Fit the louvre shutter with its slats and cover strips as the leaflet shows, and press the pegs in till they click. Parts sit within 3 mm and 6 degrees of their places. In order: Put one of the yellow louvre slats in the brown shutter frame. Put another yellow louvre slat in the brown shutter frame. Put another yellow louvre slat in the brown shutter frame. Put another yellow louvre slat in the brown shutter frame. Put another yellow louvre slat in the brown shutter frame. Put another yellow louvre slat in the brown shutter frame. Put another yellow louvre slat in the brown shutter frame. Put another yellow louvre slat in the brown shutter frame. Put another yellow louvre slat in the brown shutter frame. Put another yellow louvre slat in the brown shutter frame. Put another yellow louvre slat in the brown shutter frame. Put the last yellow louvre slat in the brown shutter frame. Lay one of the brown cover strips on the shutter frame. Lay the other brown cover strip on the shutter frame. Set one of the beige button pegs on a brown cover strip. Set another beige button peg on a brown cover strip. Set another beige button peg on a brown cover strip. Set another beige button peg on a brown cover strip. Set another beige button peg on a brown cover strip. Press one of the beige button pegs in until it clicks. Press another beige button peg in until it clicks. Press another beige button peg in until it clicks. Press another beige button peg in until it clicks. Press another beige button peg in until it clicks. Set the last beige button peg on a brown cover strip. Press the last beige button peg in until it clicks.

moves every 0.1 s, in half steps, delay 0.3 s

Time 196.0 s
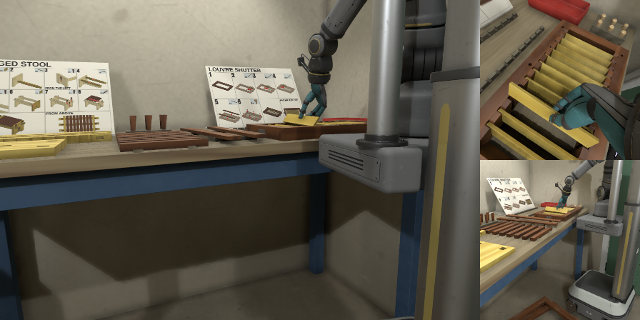C509 R550506497439578517578554531001t513532605i518546605m504546605e588412421

hold
hold
R503500500498500501500
R503502500
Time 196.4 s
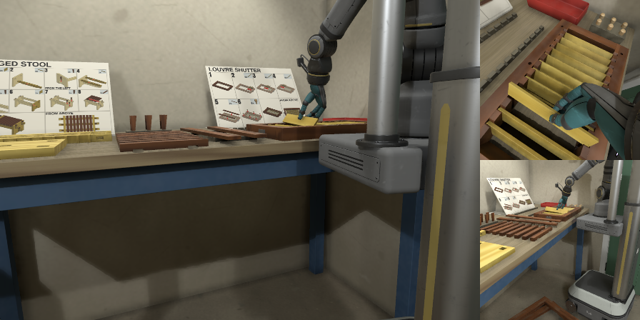C509 R549507496440578518579554531001t513532605i518546605m504546605e588413420

R501502502496498501500
R500504503494496500500
R497504503493496498500
R497504503493496498500
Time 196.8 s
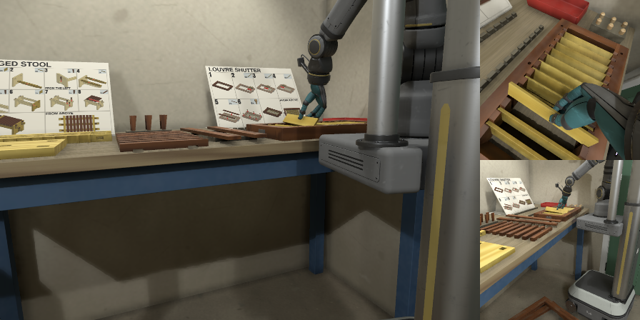C509 R549507496439578517578554531001t513532605i518546605m504546605e588412421

R497502503494496500500
R500502503496496498500
hold
hold
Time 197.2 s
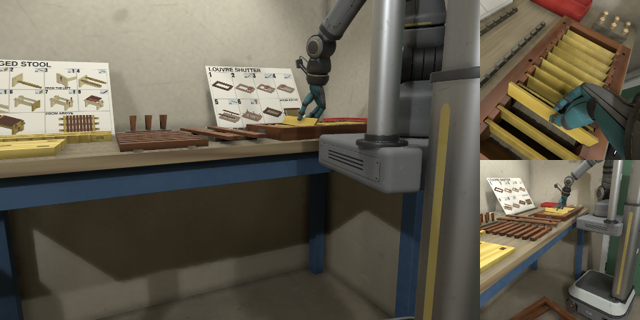C509 R549508496440579513578555530001t513532605i518546605m504546605e589412424

hold
R501500502t500508497i499495498m500497499
Rt500503500i500498500m500499500
Rt500499500i500501500m500501500
Rt500499500i500501500m500501500
